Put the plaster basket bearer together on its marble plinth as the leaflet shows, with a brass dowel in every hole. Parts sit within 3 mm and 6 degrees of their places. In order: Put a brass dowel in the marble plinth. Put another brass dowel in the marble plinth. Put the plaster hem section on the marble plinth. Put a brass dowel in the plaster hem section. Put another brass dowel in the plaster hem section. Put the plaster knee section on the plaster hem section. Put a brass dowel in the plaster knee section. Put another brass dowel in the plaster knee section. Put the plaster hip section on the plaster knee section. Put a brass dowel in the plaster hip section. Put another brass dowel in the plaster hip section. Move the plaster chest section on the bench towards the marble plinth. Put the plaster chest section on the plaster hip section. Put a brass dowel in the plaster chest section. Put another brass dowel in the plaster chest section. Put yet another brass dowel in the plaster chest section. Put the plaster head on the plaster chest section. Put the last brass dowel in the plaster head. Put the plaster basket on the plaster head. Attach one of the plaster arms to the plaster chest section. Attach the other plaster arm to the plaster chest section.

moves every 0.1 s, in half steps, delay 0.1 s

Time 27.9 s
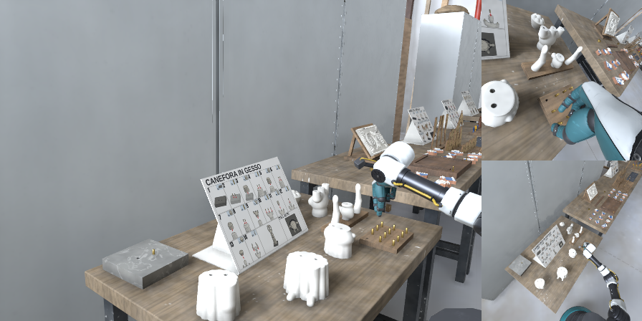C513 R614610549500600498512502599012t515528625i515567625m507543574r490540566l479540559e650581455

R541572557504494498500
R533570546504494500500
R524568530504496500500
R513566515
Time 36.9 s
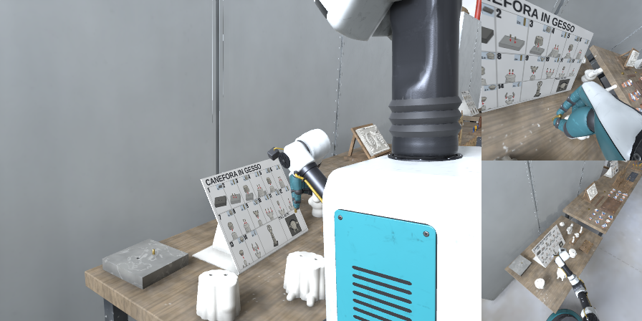C513 R544596525500600500494500600000t515539625i516557625m507545563r490543556l478542551e578594444

B507508496
B507508496
B507507496
B507507496
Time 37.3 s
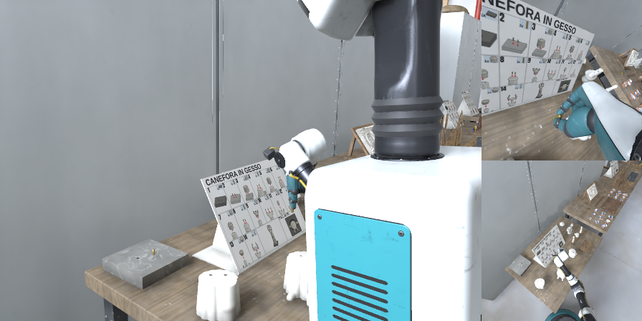C513 R541595525500600500496500600000t515539625i516557625m507545563r490543556l478542551e575594443

B506507497
B506507497
B506506497
B505506497
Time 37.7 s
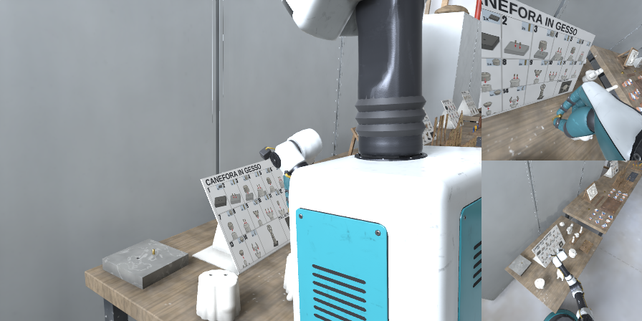C513 R539595525500600500497500600000t515539625i516557625m507545563r490543556l478542551e572594443

B504505497
B504505497
B504504498
B503503499
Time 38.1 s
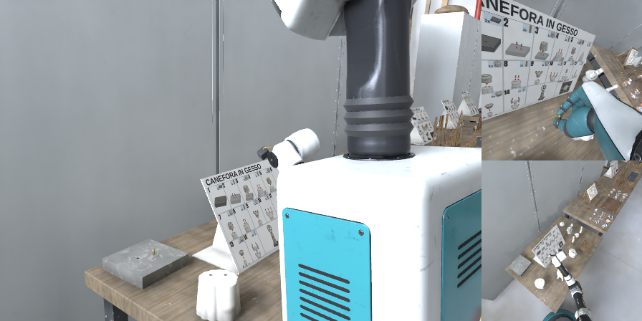C513 R538595525500600500498500600000t515539625i516557625m507545563r490543556l478542551e570594443

B503503499
hold
B501502499
hold
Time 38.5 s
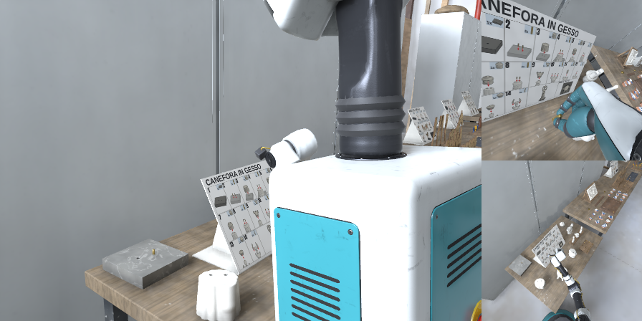C513 R536596525500600500498500600000t515539625i516557625m507545563r490543556l478542551e568594443

hold
hold
hold
hold
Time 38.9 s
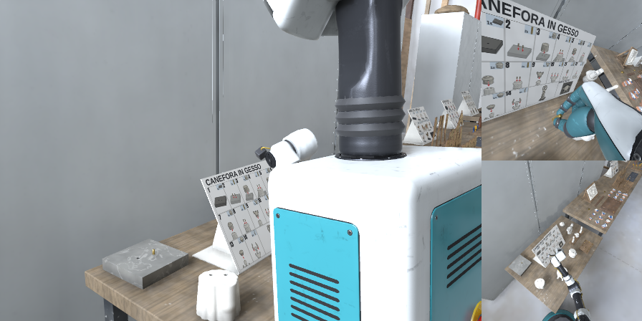C513 R536596525500600500498500600000t515539625i516557625m507545563r490543556l478542551e568594442

hold
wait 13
R492488496500498500500
R482484493500494500500
R465496488500490500500
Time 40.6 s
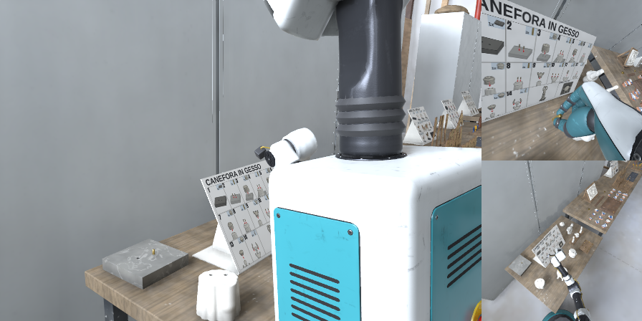C513 R536595524500600500497500600000t515539625i516557625m507545563r490543556l478542551e567593442

R451512483500486500500
R443520481500486500500
R447518481500486500500
R467512486
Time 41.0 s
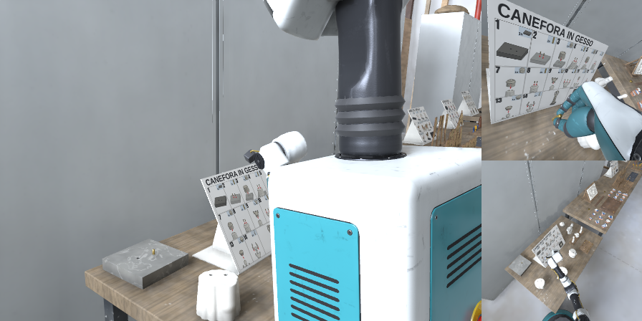C513 R527597522500600500489500599000t515539625i516557625m507545563r490543556l478542551e560595441

hold
R498498496
hold
hold
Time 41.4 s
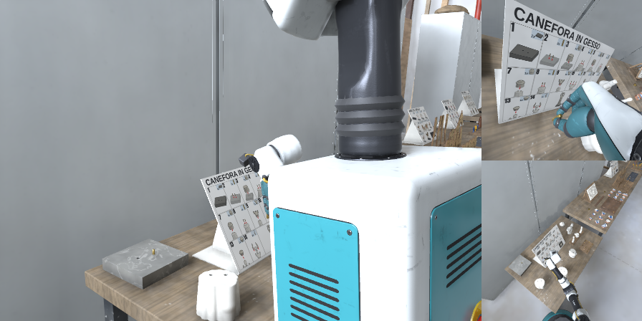C513 R523599520500600500485500599000t515539625i516557625m507545563r490543556l478542551e557597439

R500494498 B501504497
B503516490
B506531481
B509543473
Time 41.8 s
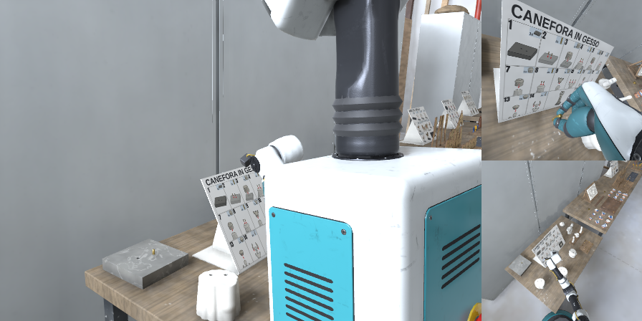C513 R524599519500600499488501599000t515539625i516557625m507545563r490543556l478542551e556597437

B510548470
B510546471
B508538476
B505523485
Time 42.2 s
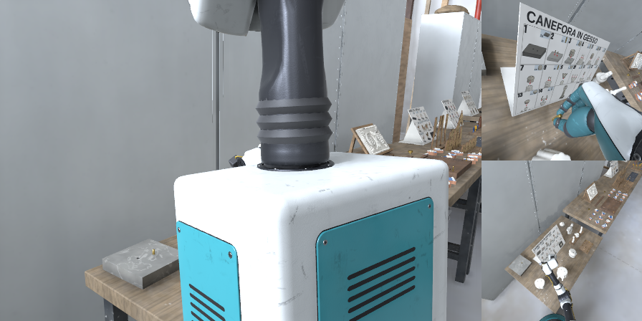C513 R519598510500600500495500600000t515539625i516557625m507545563r490543556l478542551e546597426

B503509493
B507508493
B515517486
B524528477
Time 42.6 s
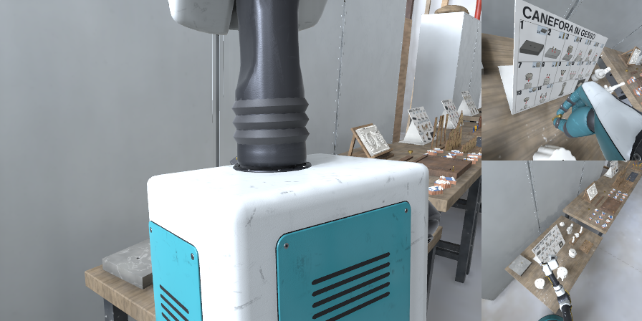C513 R521599508499600500499500600000t515539625i516557625m507545563r490543556l478542551e543597423

R478492493502498498500 B531536471
B537543466
B540545464
B540545462
